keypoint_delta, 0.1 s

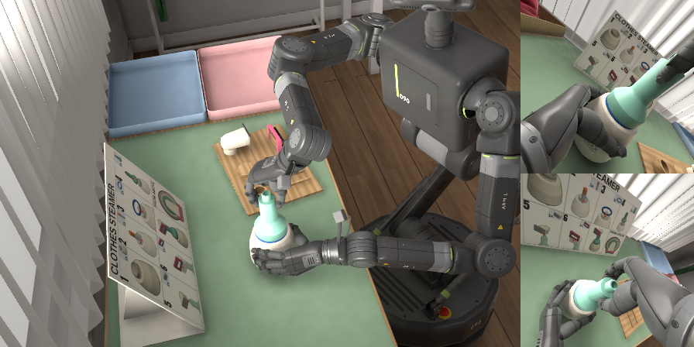R -75 1005 970, 0 100 0, -92 0 39, 33, tips 13 22 124, 24 71 125, 6 71 125, -10 43 56, -22 42 51. L -75 1132 959, -66 26 71, 73 1 68, 96, tips 17 17 121, 22 -99 126, 5 -102 126, -12 -103 122, -28 -98 106. Base. Camera 1192, -6 68 73, 100 9 0

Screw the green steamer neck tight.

R500502500484500502515499498t508516496i499493498m500497499r500500500l500500500 L501502500494500494507502506t497487502i499512502m499510500r500507501l500499500 B500500500
